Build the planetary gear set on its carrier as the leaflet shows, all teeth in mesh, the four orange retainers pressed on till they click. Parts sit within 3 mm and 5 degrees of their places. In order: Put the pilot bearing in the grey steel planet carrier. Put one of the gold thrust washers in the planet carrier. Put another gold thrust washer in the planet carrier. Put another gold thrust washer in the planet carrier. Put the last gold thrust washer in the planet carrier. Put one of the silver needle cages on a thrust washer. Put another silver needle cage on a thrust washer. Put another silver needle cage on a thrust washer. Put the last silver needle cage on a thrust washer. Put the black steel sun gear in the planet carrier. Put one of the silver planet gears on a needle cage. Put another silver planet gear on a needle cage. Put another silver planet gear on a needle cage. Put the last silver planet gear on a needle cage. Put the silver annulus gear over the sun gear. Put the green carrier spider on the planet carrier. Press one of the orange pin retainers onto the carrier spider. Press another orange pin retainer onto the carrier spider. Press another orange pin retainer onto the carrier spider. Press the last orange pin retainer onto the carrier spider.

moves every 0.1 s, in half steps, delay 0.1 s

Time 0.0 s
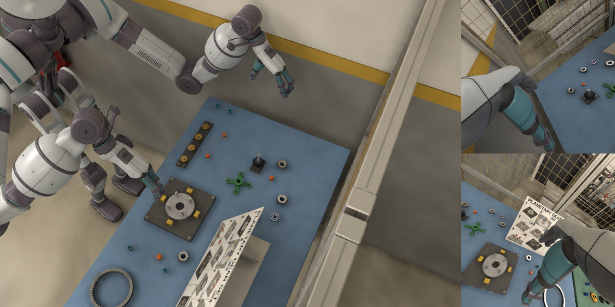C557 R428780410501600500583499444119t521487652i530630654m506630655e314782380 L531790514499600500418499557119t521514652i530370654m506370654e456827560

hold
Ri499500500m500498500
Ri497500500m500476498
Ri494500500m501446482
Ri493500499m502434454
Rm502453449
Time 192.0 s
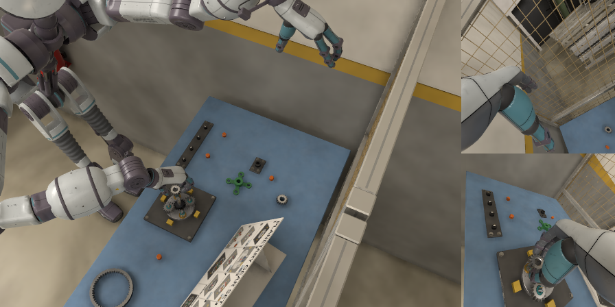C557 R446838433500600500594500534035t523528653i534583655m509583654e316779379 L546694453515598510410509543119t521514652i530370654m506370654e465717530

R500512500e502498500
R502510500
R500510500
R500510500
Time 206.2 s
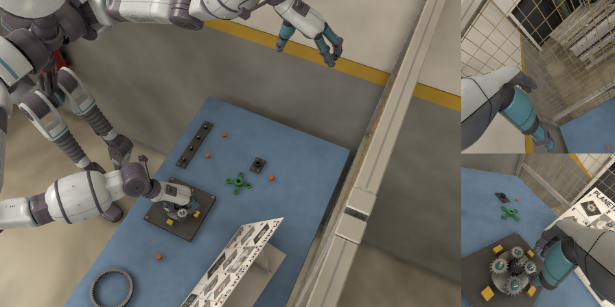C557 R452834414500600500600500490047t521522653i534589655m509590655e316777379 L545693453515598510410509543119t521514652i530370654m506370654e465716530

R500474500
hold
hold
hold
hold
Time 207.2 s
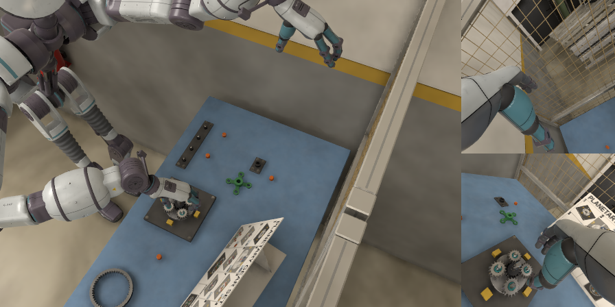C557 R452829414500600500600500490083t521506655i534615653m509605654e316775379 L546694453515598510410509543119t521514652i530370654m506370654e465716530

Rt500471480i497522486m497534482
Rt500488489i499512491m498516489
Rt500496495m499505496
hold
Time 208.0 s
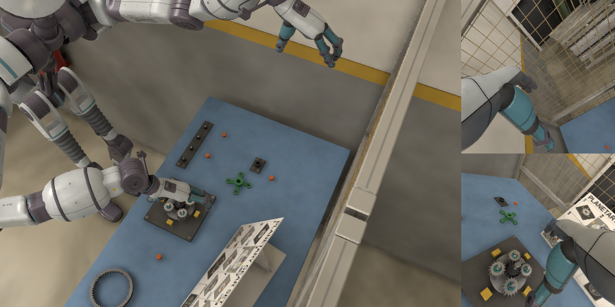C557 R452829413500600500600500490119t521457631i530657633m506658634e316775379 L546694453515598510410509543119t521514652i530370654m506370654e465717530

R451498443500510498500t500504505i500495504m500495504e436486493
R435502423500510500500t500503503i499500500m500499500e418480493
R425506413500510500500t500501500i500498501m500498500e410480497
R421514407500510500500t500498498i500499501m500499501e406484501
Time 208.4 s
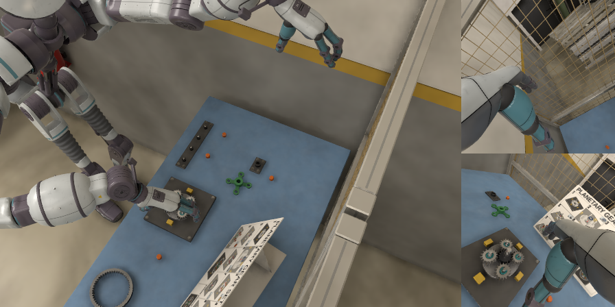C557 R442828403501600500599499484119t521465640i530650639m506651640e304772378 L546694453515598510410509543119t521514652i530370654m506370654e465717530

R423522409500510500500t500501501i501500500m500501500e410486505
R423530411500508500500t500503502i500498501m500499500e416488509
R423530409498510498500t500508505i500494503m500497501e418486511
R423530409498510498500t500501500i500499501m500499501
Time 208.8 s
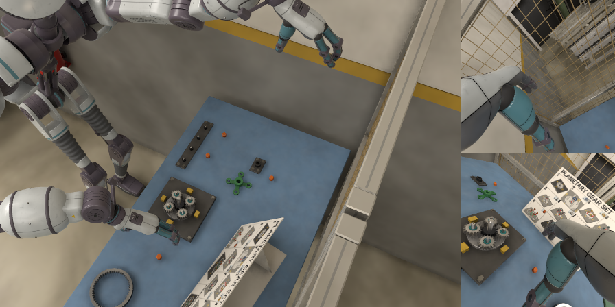C557 R427832385501600500597499478119t521466640i530650640m506650640e286769379 L546694453515598510410509543119t521514652i530370654m506370654e465717530

R423530409500510500500t500499500i499500500
R423526409500510500500t500495497i500503499
R423528411500510500500t500498499i500501500
R429528419498510500500t500504502i500496502m500498501
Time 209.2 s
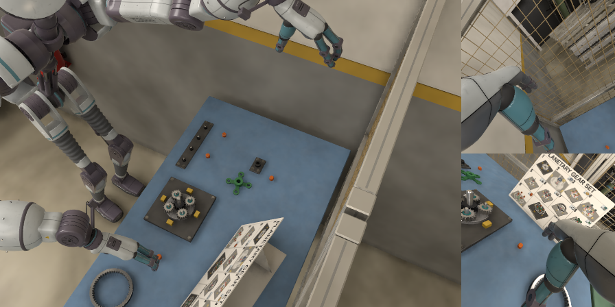C557 R411838366502600500596498471119t521467641i530648641m506649641e271766382 L546693453515598510410509543119t521514652i530370654m506370654e465717530

R437524425498510500500t500511506i500491504m500495502
R449524439500508498500t500499499i500501500m500501500
R461524452500508498500i500505498
R474524472500506500500m500503499
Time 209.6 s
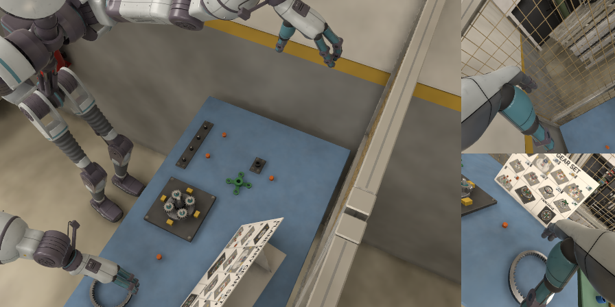C557 R398843351503600499594497465119t521473644i530643643m506646643e262764384 L545694453515598510410509543119t521514652i530370654m506370654e465717530

R488520486498506500500
R496514496
hold
hold
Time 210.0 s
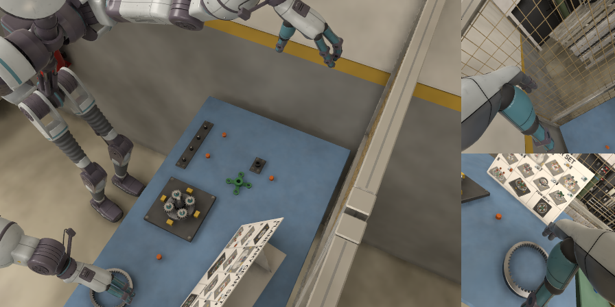C557 R394847347504600499592496461119t522468641i530649641m506649642e261765385 L546694453515598510410509543119t521514652i530370654m506370654e465717530

hold
R502510506
R502522510500500502500
R502538510e512504496
R502542504t500502501i500498502m500498502
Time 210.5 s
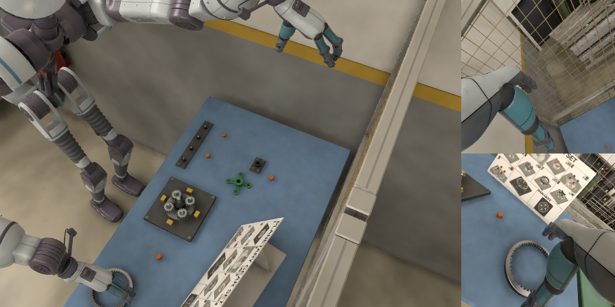C557 R394849348503600499592497461119t522469641i530649641m506649642e261765385 L545694453515598510410509543119t521514652i530370654m506370654e465717530

R500534500t500506503i500494504m500495504
R498522500t500509505i500491506m500492506
Rt500510507i500489507m500490507
Rt500507505i500496503m500489507
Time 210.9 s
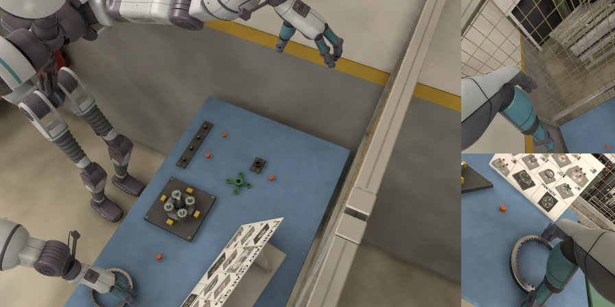C557 R394856349503600499592497461119t522474644i530644645m506645646e263766384 L546694453515598510410509543119t521514652i530370654m506370654e465717530

Rt500503502i500502498m500500499
Rt500499499i500496502m500498500
Rt500502498i500489504m500495500
Rt500511502i500482506m500490502
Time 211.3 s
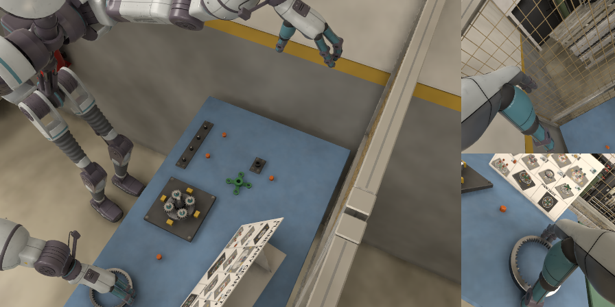C557 R394856349503600498592497461119t522478648i530642646m506642648e263766384 L546694453515598510410509543119t521514652i530370654m506370654e465717530

Rt500514504i500483505m500490502
Rt500518505i499482506m500490503
Rt500520505i499484506
Rt501521505i499483506
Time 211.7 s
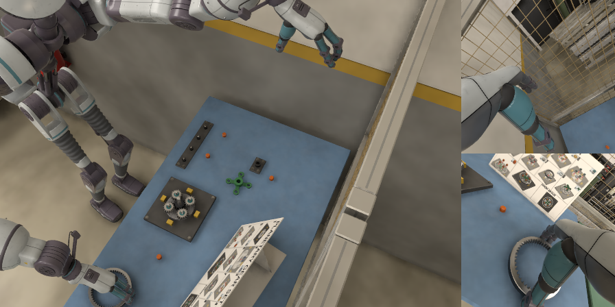C557 R395856349503600498592496461119t521478647i530636649m505636650e263766384 L546694453515598510410509543119t521514652i530370654m506370654e465717530

R500498500
R500490500t500518504m501489502
R502478500
R504462502
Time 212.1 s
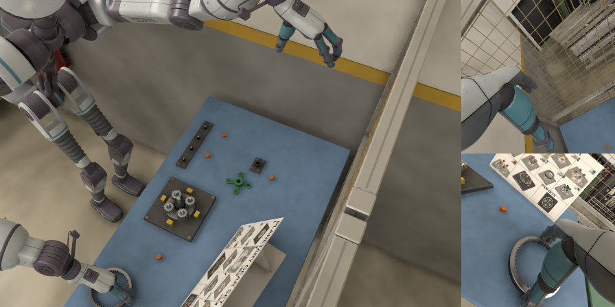C557 R394855349503600498592497462119t523480648i530638649m505637651e262766385 L545694453515598510410509543119t521514652i530370654m506370654e465717530

R514446516500496500500
R524438538500490500500
R543444565500486500500
R557456581500484500500
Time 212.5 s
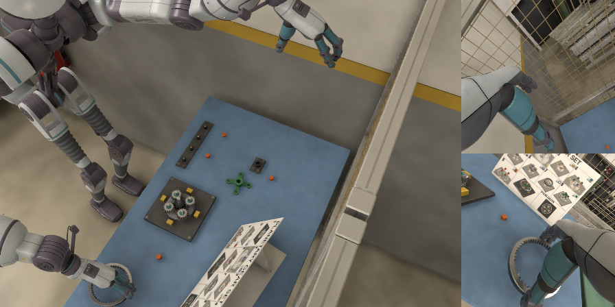C557 R397847352503600499593497464119t523480648i530637650m505637651e262765385 L545694453515598510410509543119t521514652i530370654m506370654e465716530

R565466593502482500500
R567464593500480500500t498519504i499482505m501490502e548508487
R565464593500480500500e552508487
R565464593500482500500e556510487
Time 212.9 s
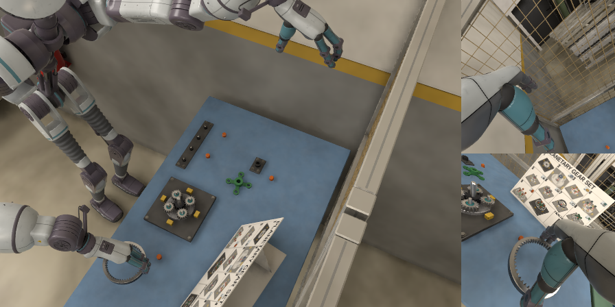C557 R409840369503600499597497476119t523480648i530637650m505637651e269766382 L546694453515598511410509543119t521514652i530370654m506370654e465717530

R563464595502482500500e560510487
R565464593502482500500e564508487
R565464593502480500500e568510489
R565466593500482500500e572508489
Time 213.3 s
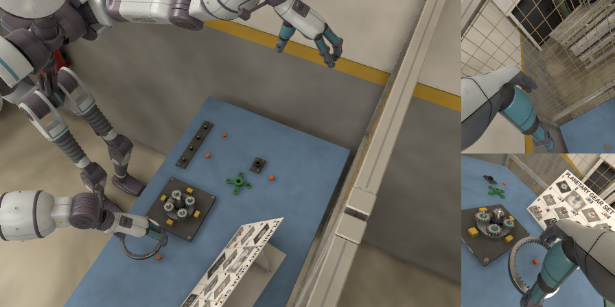C557 R422833388503600499599497489119t522480648i530637650m506637651e281768380 L546694453515598510410509543119t521514652i530370654m506370654e465716530

R565472595500482498500
R565480595500482500500
R567486595502480500500
R565496593502482498500e588516503
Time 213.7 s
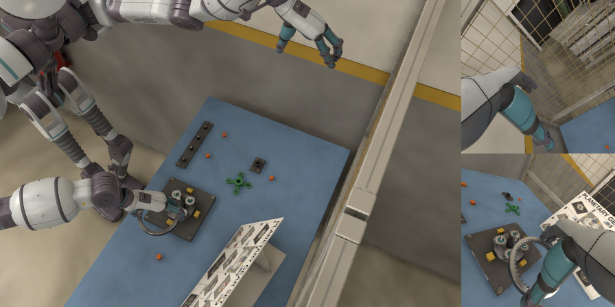C557 R436828406503600500600497501119t522480648i530637650m506637651e296771378 L546694453515598510410509543119t521514652i530370654m506370654e465717530

R555518581500484498500e574520505
R541534560500484498500e556522507
R522548532500488500500e532526506
R506550510500492498500e510522506
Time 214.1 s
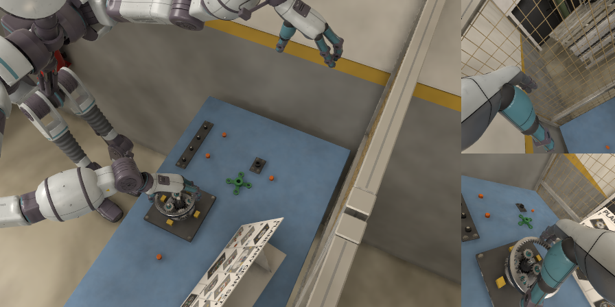C557 R447832422503600500599497514119t522480648i531637650m506637651e312775378 L546694453515598510410509543119t521514652i530370654m506370654e465717530

R496542498500496498500t497520504i498483505m501490502e498516504
R496526500
R498510500
R500502502500500500500
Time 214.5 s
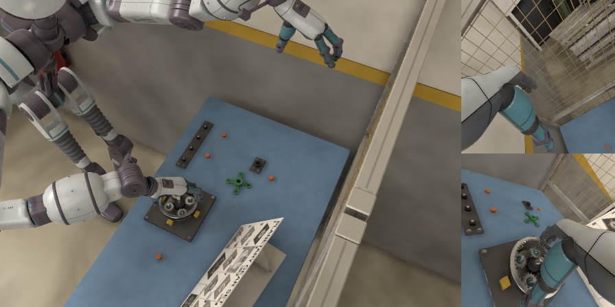C557 R448840423503600500598497518119t521480648i530637649m506638651e313779379 L546694453515598510410509543119t521514652i530370654m506370654e465717530

hold
Rt500520504
hold
R498498500500502500500
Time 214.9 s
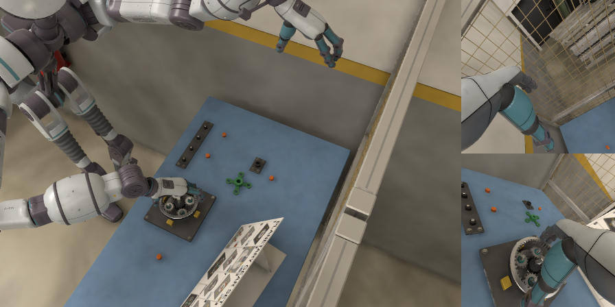C557 R448841424503600501598497518119t521480648i530638649m506638651e313779379 L546694453515598510410509543119t521514652i530370654m506370654e465717530

R498502500500504500500
R500506502500504500500
R500508502
R500508502
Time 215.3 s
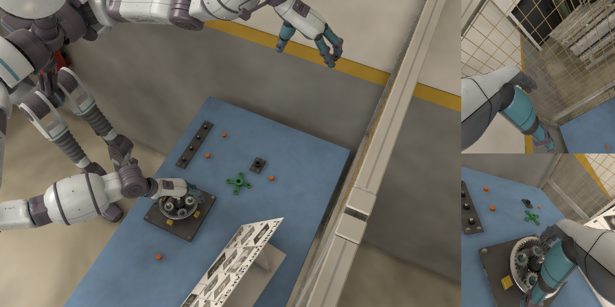C557 R448843424503600501599497516119t522480648i530638649m506638651e313780379 L546694453515598510410509543119t521514652i530370654m506370654e465717530

R500508500
R500506500
R500508500
R498508500
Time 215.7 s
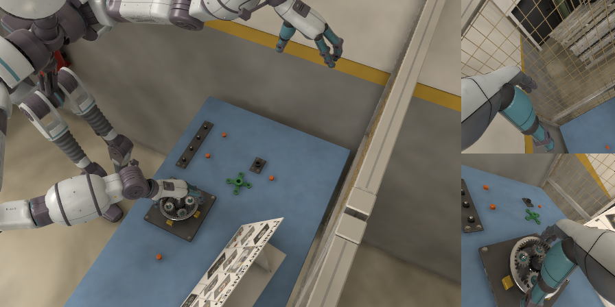C557 R448845424503600501599497516119t522480648i530638649m506638651e313781380 L546694453515598510410509543119t521514652i530370654m506370654e465717530

R498508500
R500506500
R500506502
R500502502
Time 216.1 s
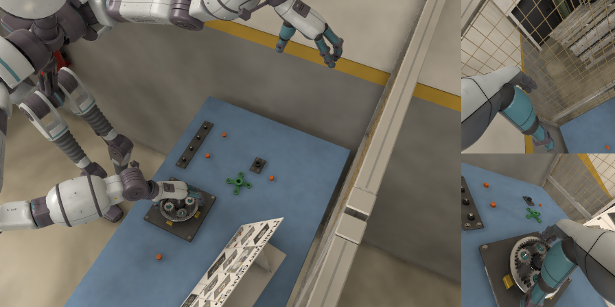C557 R448847424503600501599497516119t522480648i530638649m506638651e313782380 L546694453515598510410509543119t521514652i530370654m506370654e465717530

hold
R500496500t499521504i498484505
hold
R498496500500498500500
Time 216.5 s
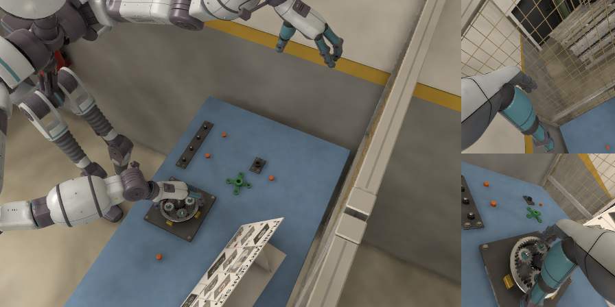C557 R448848424503600501599497516119t522481648i530638649m506638651e313783380 L546694453515598510410509543119t521514652i530370654m506370654e465717530

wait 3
R500498500t501509503i499492503m501495501
Rt500499500i500501500m500501500
hold
Rt499500499i500501499m500501499
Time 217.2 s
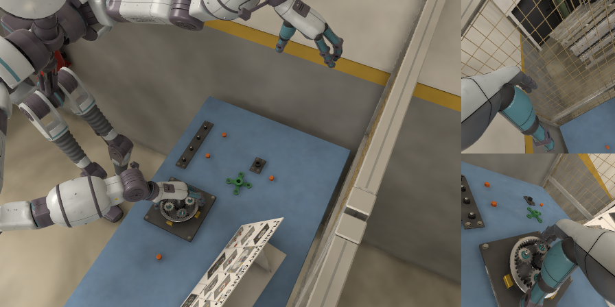C557 R448848424503600501599497516119t523479648i530639649m506639651e313783380 L546694453515598510410509543119t521514652i530370654m506370654e465717530

R500498502t499500499m500501499
Rt498499498i500501498m500501498
Rt504494496i500506495m500505495
R500496500t500489494i500508494m500508493
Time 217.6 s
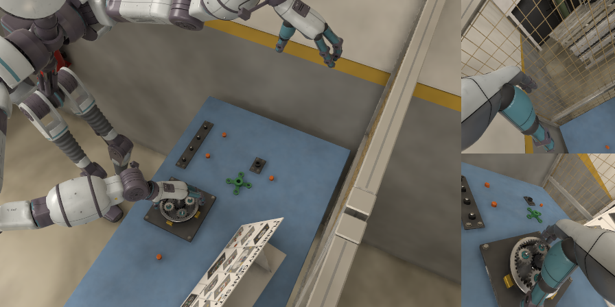C557 R448848424503600501599497516119t521478646i530640648m506640650e313782380 L546694453515598510410509543119t521514652i530370654m506370654e465717530

R500482500t501491495
R500462498t498496498i499502498m500503498
R500438498e500470494
R500422500e500462492
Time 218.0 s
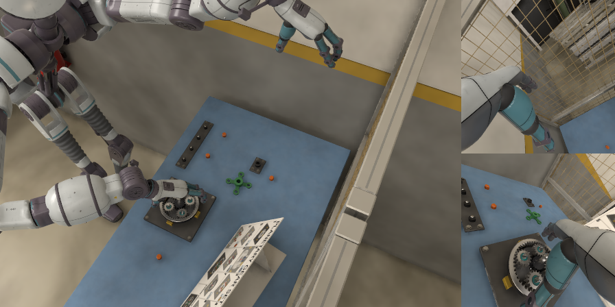C557 R448844424503600501599497516119t523470642i530647642m505648643e313781380 L546694453515598510410509543119t521514652i530370654m506370654e465717530

R500426500
R500446500
R500472498
hold
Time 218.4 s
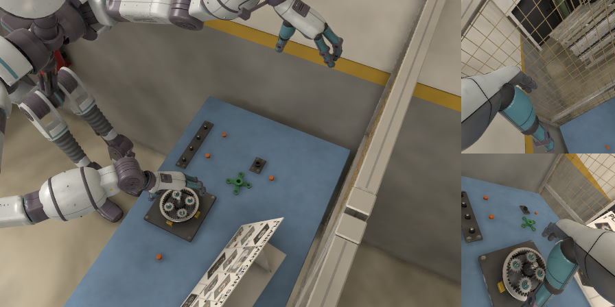C557 R448830424503600500599497516119t522469642i530647642m505648643e313775378 L546694453515598510410509543119t521514652i530370654m506370654e465717530

R500500500
hold
hold
Ri500499501m500498500
Rt500504503i498495504m500479503
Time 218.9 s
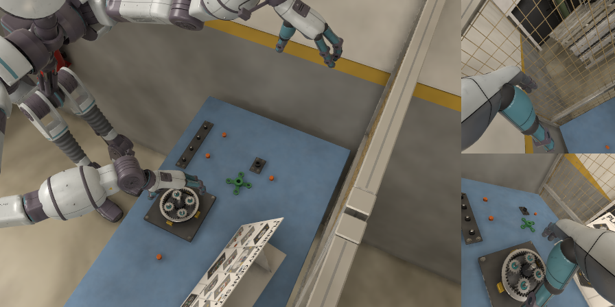C557 R448829424503600501599497516119t522469642i530647642m505648643e313775378 L546694453515598510410509543119t521514652i530370654m506370654e465717530

Rt502509507i495489508m501435492
Rt499514509i493485509m502419467
Rt500514507i494487507m503437451
Rt500509504m502472460
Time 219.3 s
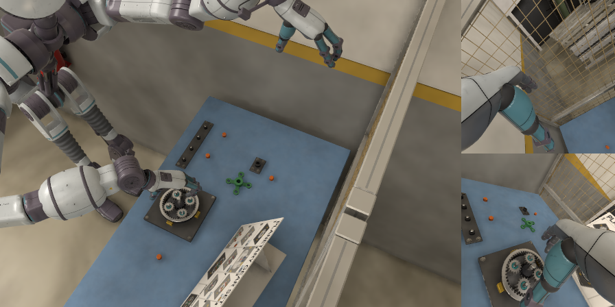C557 R448829424503600501599497516113t523477648i525638650m506583634e313775378 L546694453515598510410509543119t521514652i530370654m506370654e465717530

Rt500504501i499497501m501492480
Rm500498493
Rt499501500
Rt499504501i500496501
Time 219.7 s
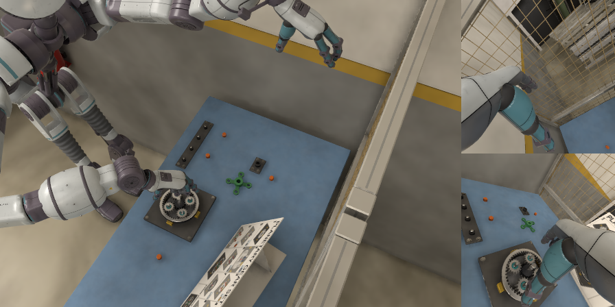C557 R448829424503600501599497516087t522485651i521630653m508555594e313775378 L546694453515598510410509543119t521514652i530370654m506370654e465717530

R508502504t500507502i500490502
R520504508500498500500t500510502i500487502
R540506518500496500500t500511501i500488501
R560508527498494500500t500510500i500489500
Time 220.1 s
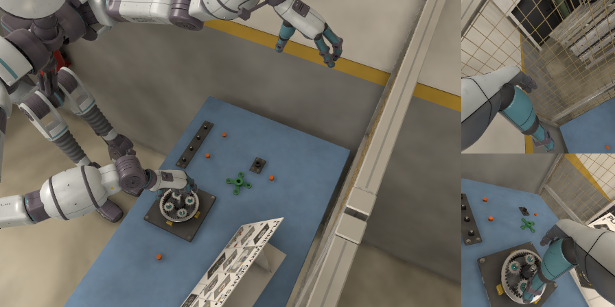C557 R450829424503600501599497517075t521492653i522620655m508555593e315775379 L545694453515598510410509543119t521514652i530370654m506370654e465717530

R582514537498492502500i500490500e590510517
R595522543500492502500t500503499i500490496e604514525
R603530547500494502500t500505500i501490491e610518533
R603538547500494500500t500509500i502490486e606524539
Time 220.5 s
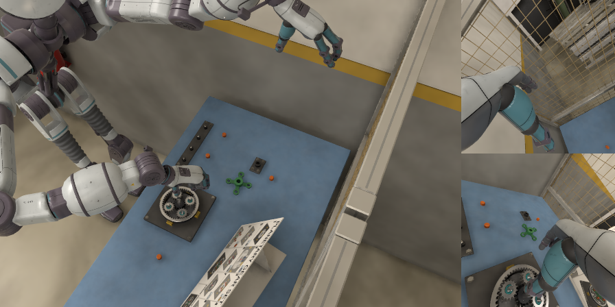C557 R465832431502600500598498522057t522503653i522605654m508555593e332777382 L545694453515598510410509543119t521514652i530370654m506370654e465717530

R601540547498494500500t500509498i502491485e603524543
R599542545498494498500t500510492i501497492e599524549
R595538545498494498500t502510485i501497495
R590534539500494498500t502510482
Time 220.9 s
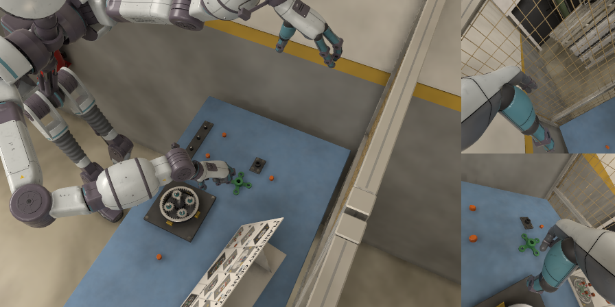C557 R485840440500600500597500526040t522514651i524593637m508555593e354782390 L546694453515598510410509543119t521514652i530370654m506370654e465717530

R574534535500494500500t501507491i500500499
R560534527498494500500t500503501i501495499m500500498
R540528516t500500499i500499500m500499500
R522524508500498498500t500502496m500500501
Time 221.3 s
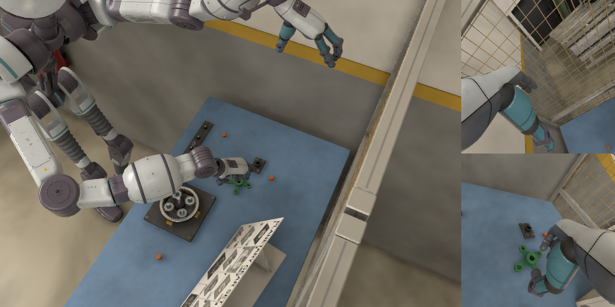C557 R501846447500600500595500531028t524524637i525591635m508555592e369786400 L546694453515598510410509543119t521514652i530370654m506370654e465717530

R508516502500498498500t500504497i500496499m500500499
Rt500499498i500501500m500501500
Rt501500499i500500499
R498502500i500503501m500500501
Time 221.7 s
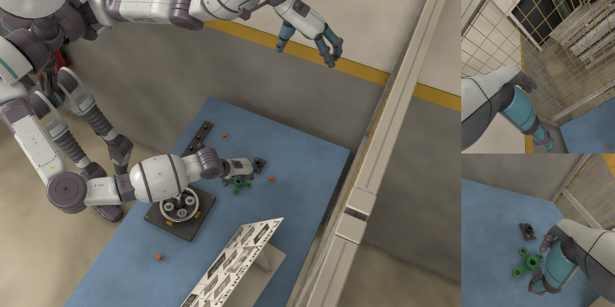C557 R504850448500600500595500532024t524526634i525588635m508555592e372788403 L546694453515598510410509543119t521514652i530370654m506370654e465717530

hold
hold
R500502500
R502510506
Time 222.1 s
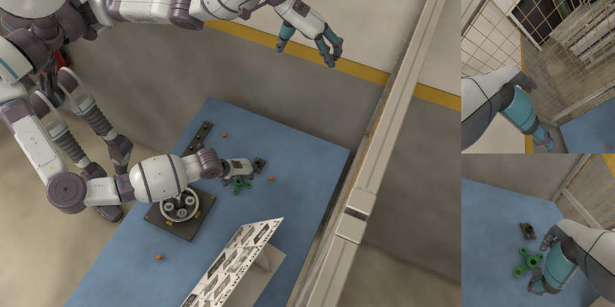C557 R504850448500600500595500532026t525526633i525590635m508555593e372788403 L546694453515598510410509543119t521514652i530370654m506370654e465717530

R502520510
R502530510e506508506
R502534502t500502500i500498500
R502526500t499505500i500495500
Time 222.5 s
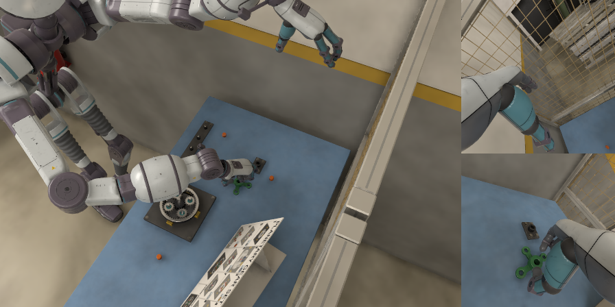C557 R504854449500600500595500532026t525526633i525590636m508555593e372789404 L546694453515598510410509543119t521514652i530370654m506370654e465717530

R498518500i500495500
R498506500500500500500t500504500i501495500
Rt501497500i501495500
Rt500496500i500495500
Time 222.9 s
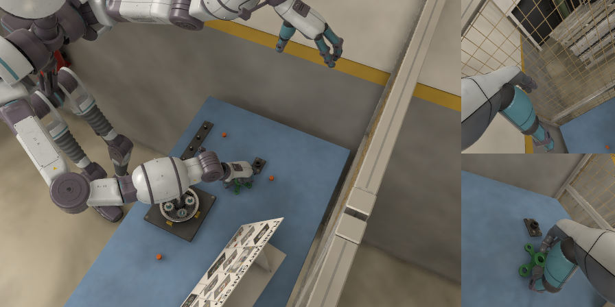C557 R504857449500600500595500532019t524531633i525585635m508555593e372791404 L546694453515598510410509543119t521514652i530370654m506370654e465717530

Rt500499500i500499499
Rt500504499i500497498m500500498
Rt500508498i501495497m500499496
Rt500507498i501494498
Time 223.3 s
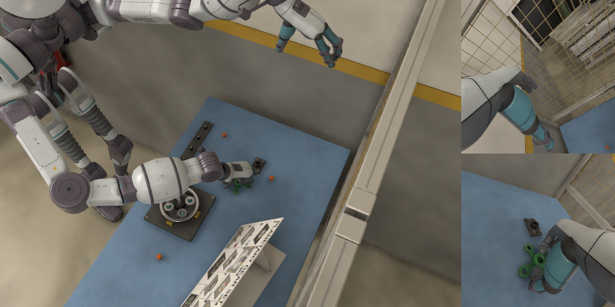C557 R504858449500600500595500532018t524529633i526581635m508555592e372791405 L546694453515598510410509543119t521514652i530370654m506370654e465717530

Rt500506498i501493498m500500496
R500494500m500500496
R502488500m500500496
R502476500m500500496
